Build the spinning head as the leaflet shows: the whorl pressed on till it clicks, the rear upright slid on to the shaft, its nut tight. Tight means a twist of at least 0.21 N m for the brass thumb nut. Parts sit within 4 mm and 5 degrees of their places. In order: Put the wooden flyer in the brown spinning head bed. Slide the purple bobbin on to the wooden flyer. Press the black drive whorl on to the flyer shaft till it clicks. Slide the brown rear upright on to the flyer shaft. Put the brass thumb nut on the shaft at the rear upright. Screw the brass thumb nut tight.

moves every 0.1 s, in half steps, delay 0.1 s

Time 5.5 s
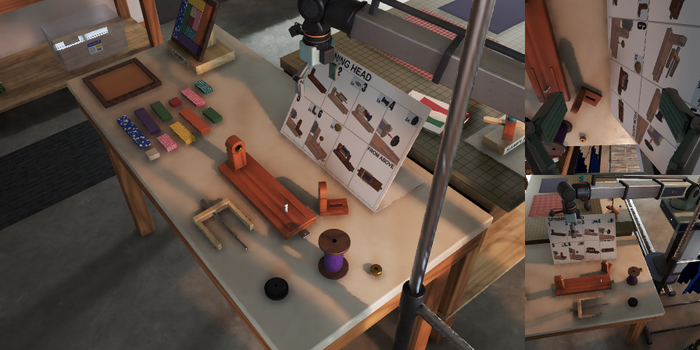C544 R521688524500600500582500558096e541637511

hold
R498502496
R491506493500500500496
R480512484
R467516475500500500490
R450528461
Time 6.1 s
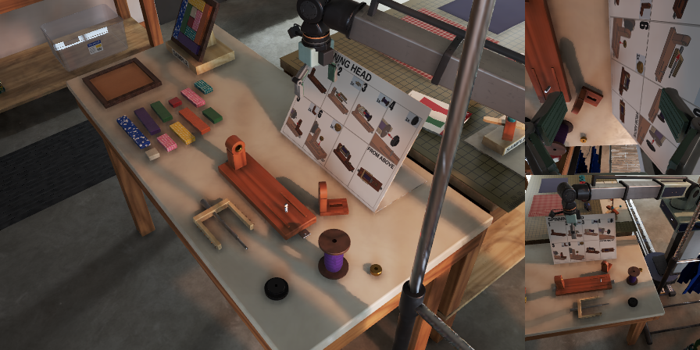C544 R520689523500600500582500558093e540637510

R432540447500498500494
R417554434
R410560427500498500494
R404562423
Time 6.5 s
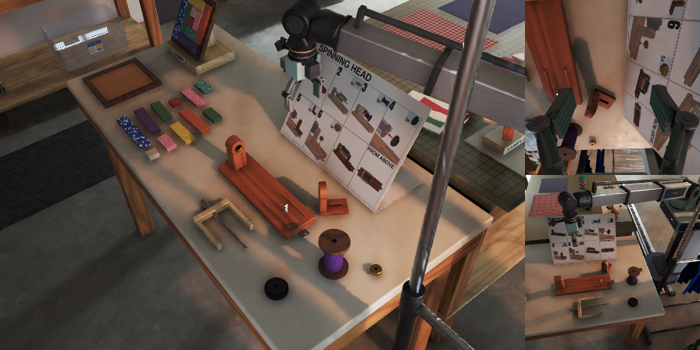C544 R510695515500600500581500558080e531643503

R400562422500498500494
R395564420
R393562420500498500493
R396564422
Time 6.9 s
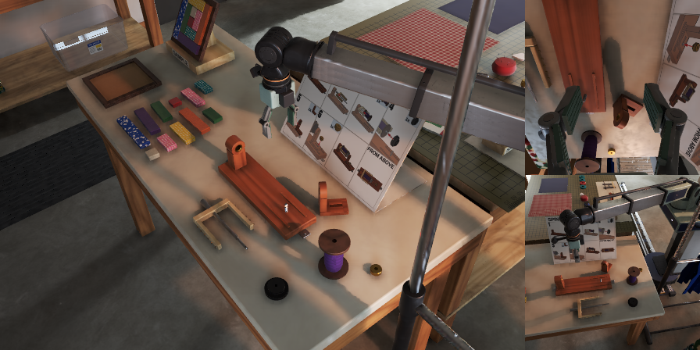C544 R494705503501600500581499559067e516651492

R396562422500500502494
R396562422
R395562420500498502495
R397562418
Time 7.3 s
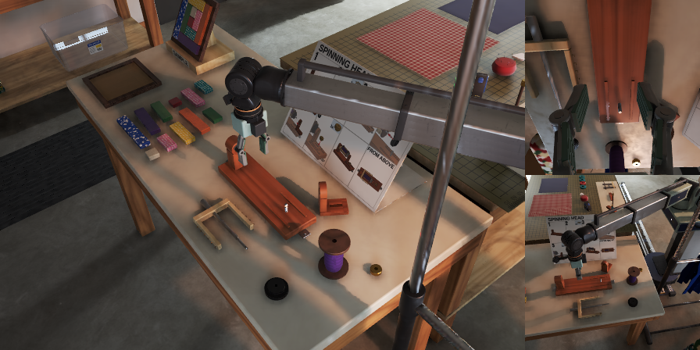C544 R477716490500600501580499559053e500661481

R403562419498498500497
R417554430
R432540445
R452530461
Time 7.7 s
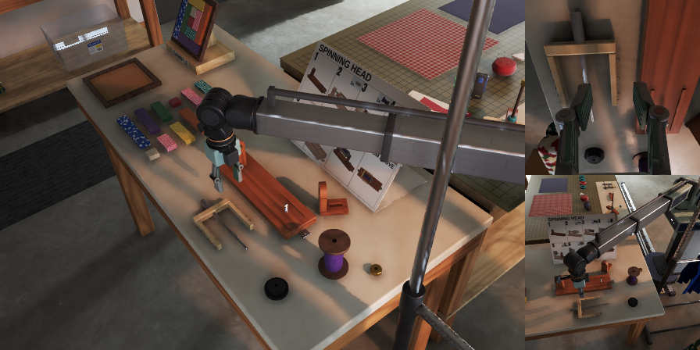C544 R460725477500600500580500560045e484670470

R469520471
R482512482
R491504491500498500503
R498502498500500500503
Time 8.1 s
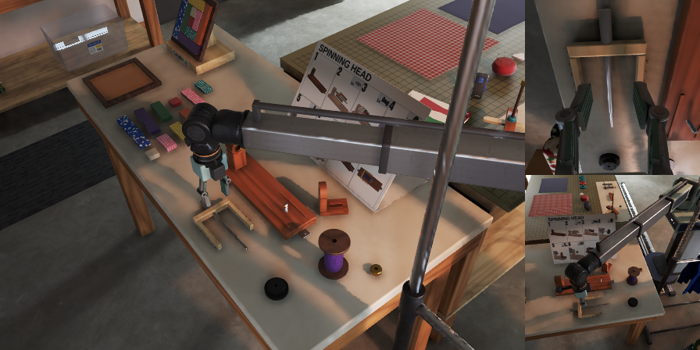C544 R454730471500600500580500560045e478673465

R500500500500500500503
R500500500500500500503
R500500500500500500496
hold
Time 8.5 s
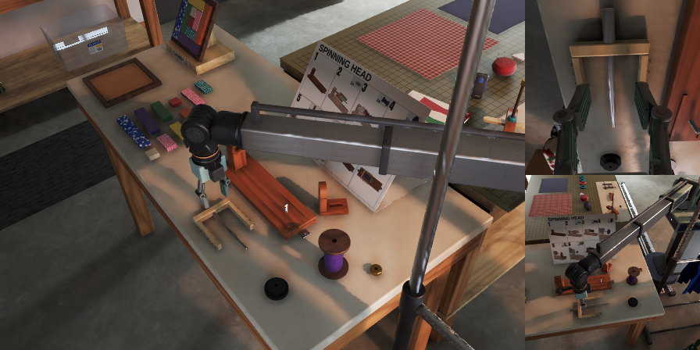C544 R453730471500600500580500560048e477674465

hold
R498514500500500500504
R496532498500498500505
R494558497
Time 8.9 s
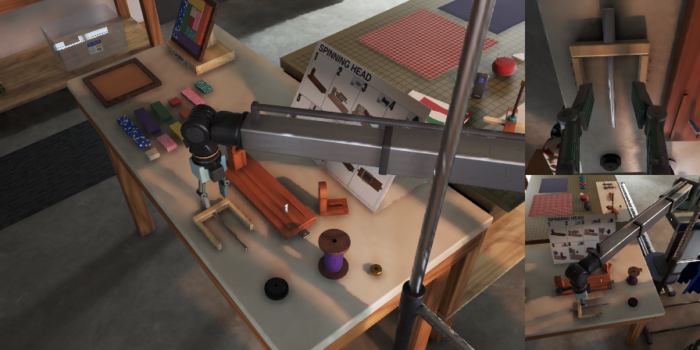C544 R453730471500600500580500560042e477674465

R491578495500498500496
R492584497
R494578499500498502497
R498564500
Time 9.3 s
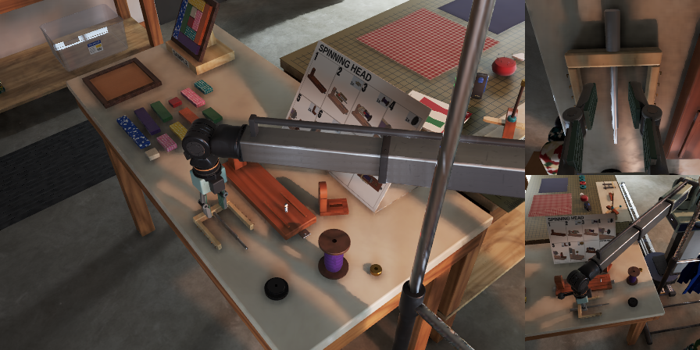C544 R452741470501600500579500561035e476684464

R500550500
R500530500500500500500
hold
R500516500500500498490
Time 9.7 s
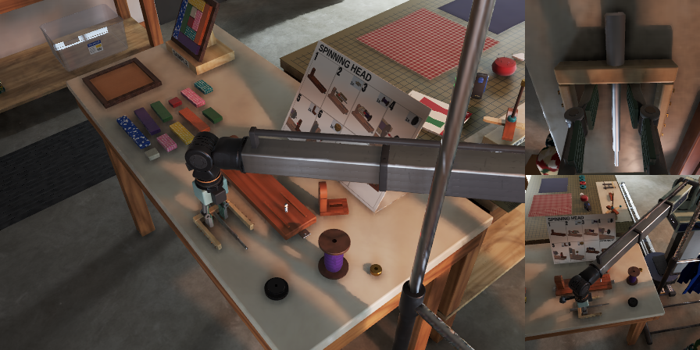C544 R452749470500600500579500562032e476691464

R500516500500500500490
R498516500500500500476
hold
hold
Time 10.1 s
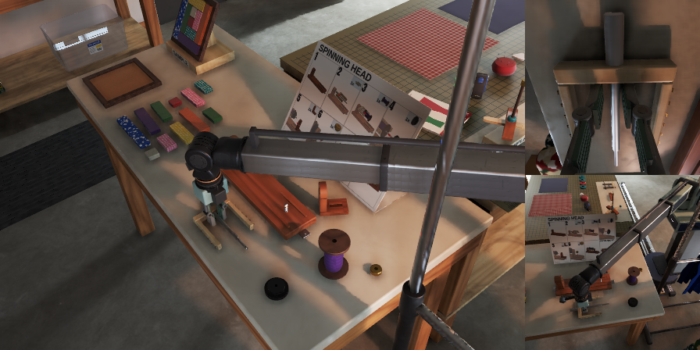C544 R452749470500600500579500562009e476691464

hold
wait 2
R498498498
R500478500
R509446507
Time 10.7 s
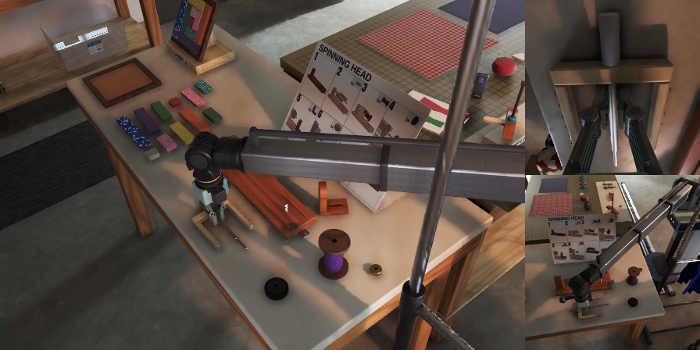C544 R452749470500600500579500562008e476691464

R524414520
R552406539500502500500
R576422559
R596440573500504500500
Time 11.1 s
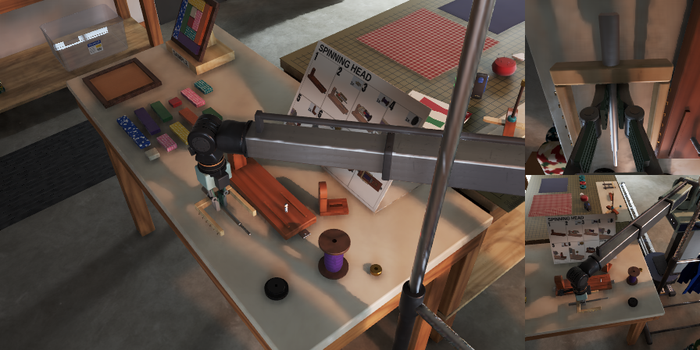C544 R457737474500600500579500561008e479681466

R603452580
R603462582
R592470579500502500500
R561484570
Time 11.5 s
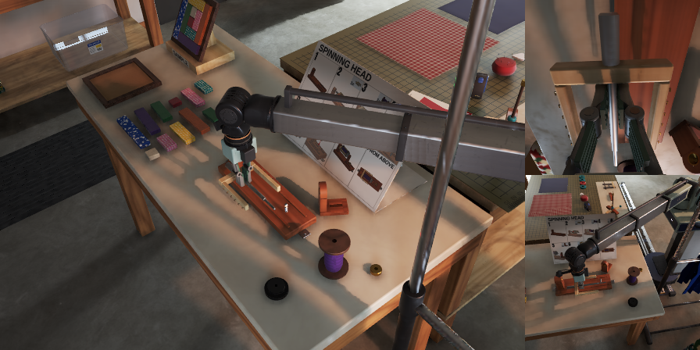C544 R473729487500600500580500560008e495673477

R528498557
R504506536
hold
R499500506
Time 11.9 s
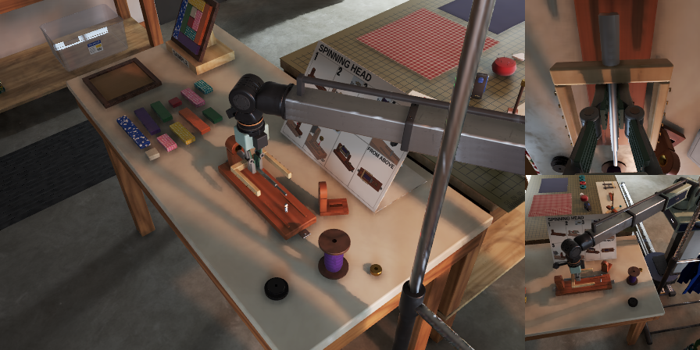C544 R478728496500600500580500560008e502672486

R500498502
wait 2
R498502502
R496504504500502500500
R495506507
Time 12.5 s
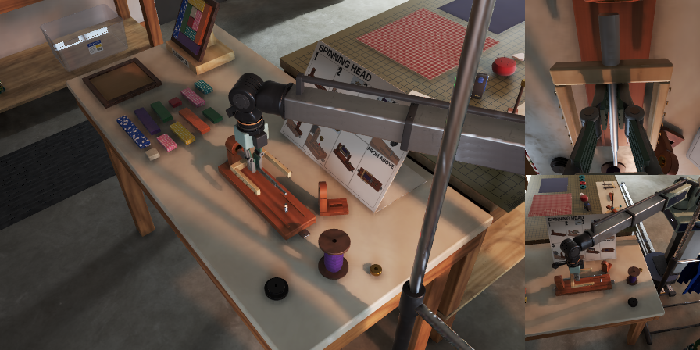C544 R478728496500600500580500560008e502672487

R493508509502502498500
R493506509
R493506511
R493504511500502500500
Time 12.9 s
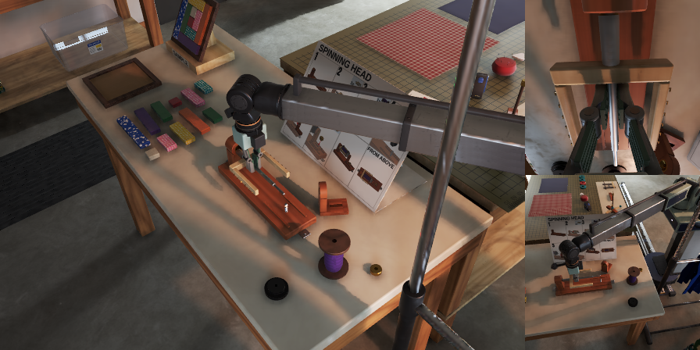C544 R477729498501600501581499559008e500673488

R491502515
R488502517
R500502502
hold
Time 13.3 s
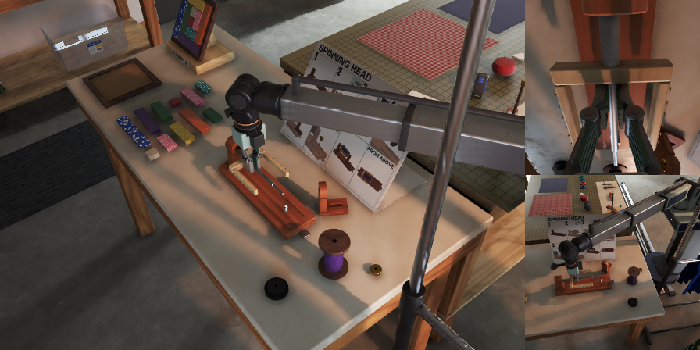C544 R477729498501600500581499558008e499673489

hold
hold
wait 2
R504500498
R507500493
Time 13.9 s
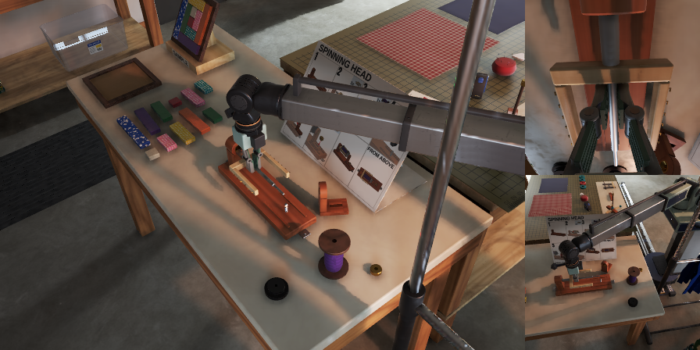C544 R477729498501600500581499558008e500673488

R507500491
hold
hold
hold
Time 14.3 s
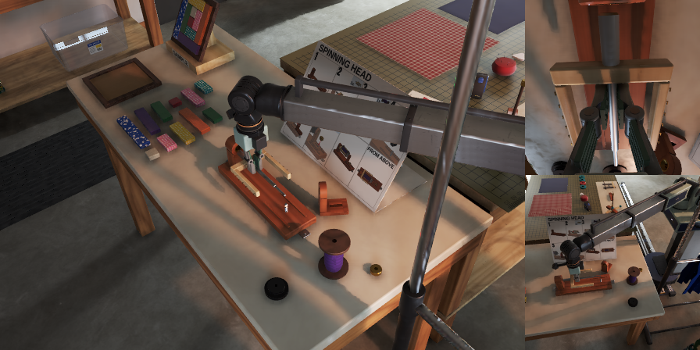C544 R478730497500600501581499558008e501673487

hold
R496498502
R493498507
R491498511500498500500
R491498513
R491498511
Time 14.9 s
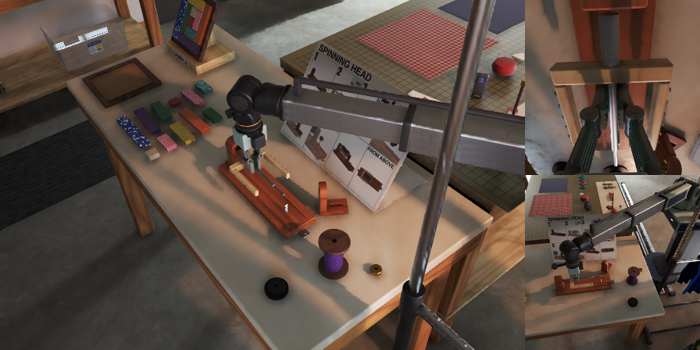C544 R477729497500600501581499558008e500673488

R489500513
R500500500500500500500
R498500500
hold
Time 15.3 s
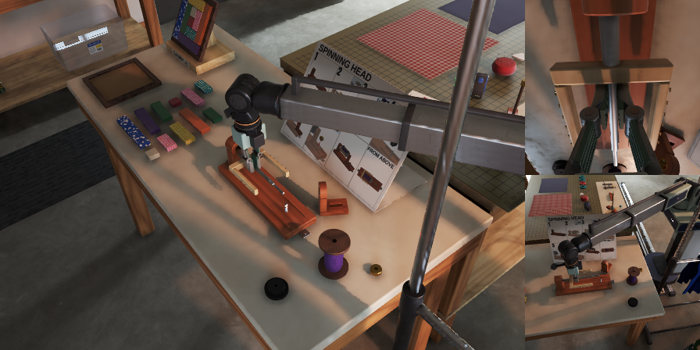C544 R477729498501600500581499559008e499673489

hold
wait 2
R504500496502500502500
R507500491
hold
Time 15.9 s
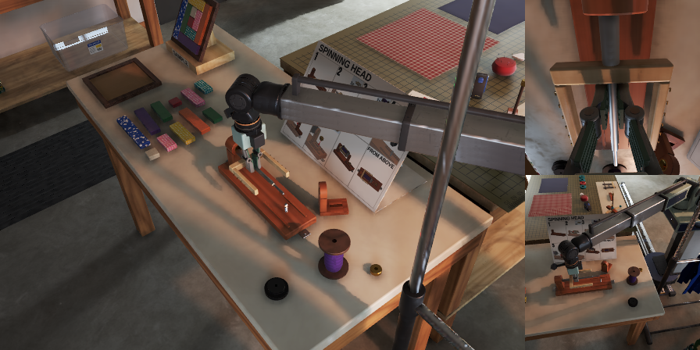C544 R477729498501600500581499559008e500673489

R505500493
hold
hold
hold
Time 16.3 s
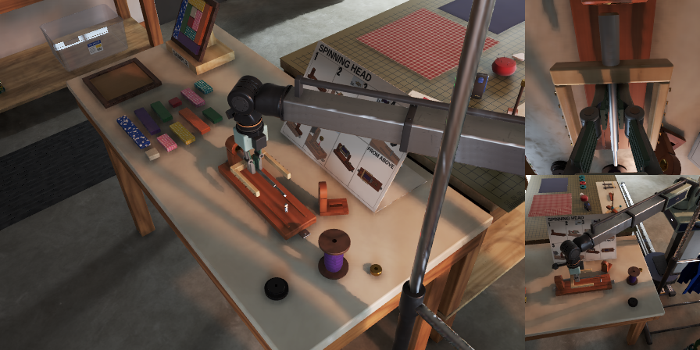C544 R478729496501600501581499559008e501673487

hold
R498498504
R495496507
R493496509
R491496511
R491498511500500502500
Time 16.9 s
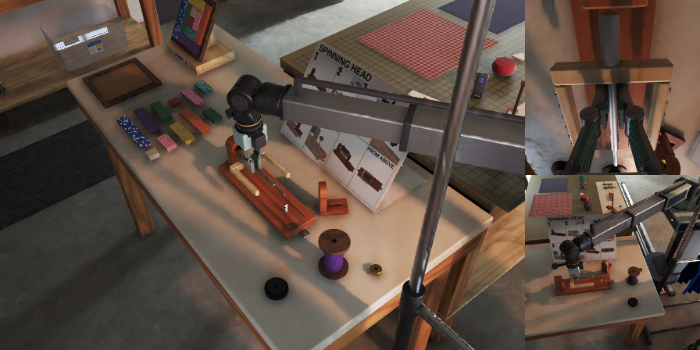C544 R478729497501600501581499559008e500673488

R491498511
R489498513
R500500500500500500500
hold
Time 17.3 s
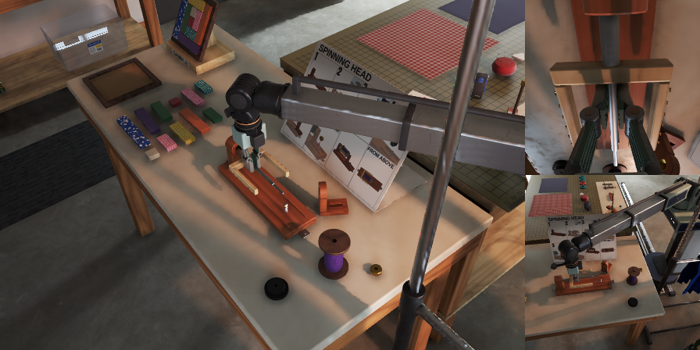C544 R477729498501600500581499559008e500673489

hold
hold
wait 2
R502498496502500502500
R505498491
